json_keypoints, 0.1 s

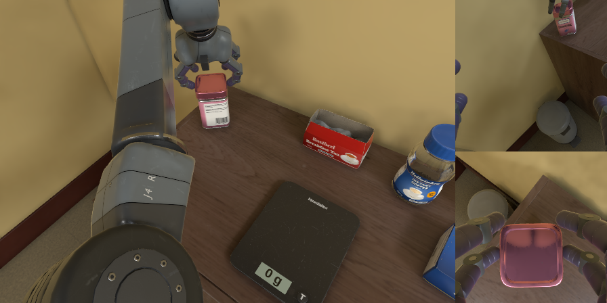R 857 133 132, 36 29 -88, 62 -78 0, 55, tips 22 -37 176, 22 37 176, -22 46 177, -22 -47 177. L 514 460 285, 81 -38 -44, -56 -71 -42, 151, tips 22 88 176, 22 -88 176, -22 -88 176, -22 88 176. Camera 414 -279 548, 49 42 -76, 59 -80 -7
{"right": {"points": [813.1, 98.1, 238.6, 833.3, 162.5, 132.6, 880.1, 104.0, 132.4], "thumb": [22.1, -37.3, 176.1], "index": [22.1, 36.9, 175.8], "middle": [-22.1, 46.3, 176.9], "ring": [-22.1, -47.3, 176.9]}, "left": {"points": [416.4, 506.4, 338.2, 465.5, 399.8, 249.0, 562.2, 521.1, 321.8], "thumb": [22.1, 87.6, 175.9], "index": [22.1, -87.7, 175.8], "middle": [-22.1, -87.7, 175.8], "ring": [-22.1, 87.7, 175.8]}}

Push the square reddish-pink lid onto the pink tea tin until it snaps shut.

{"right": {"points": [814.1, 97.4, 235.7, 833.3, 161.8, 129.5, 880.2, 103.2, 128.9], "thumb": [22.1, -36.9, 175.5], "index": [22.1, 37.3, 175.5], "middle": [-22.1, -3.6, 160.9], "ring": [-22.1, 3.6, 160.9]}, "left": {"points": [416.3, 506.2, 338.4, 465.4, 399.6, 249.2, 562.0, 520.8, 322.0]}}
